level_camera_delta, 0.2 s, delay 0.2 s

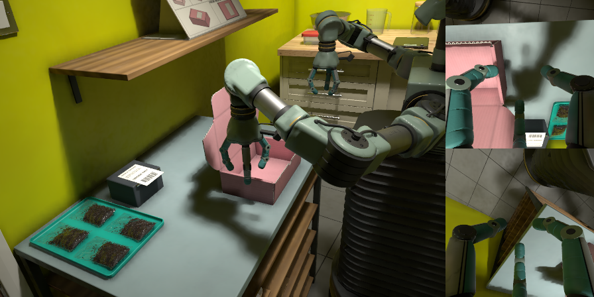R 348 469 1273, 0 100 0, -48 -1 -88, 47, tips 0 -32 146, 27 16 146, -27 16 146. L 21 477 761, 0 100 0, 0 0 -100, 74, tips 0 45 147, 39 -22 147, -39 -23 147. Base. Camera 1413, -4 48 88, 100 8 0

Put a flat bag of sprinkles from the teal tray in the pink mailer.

R500500500500500500499t500499500i500500500m500500500 L488498462500477500501t500500500i500499500m500500500 B500500500
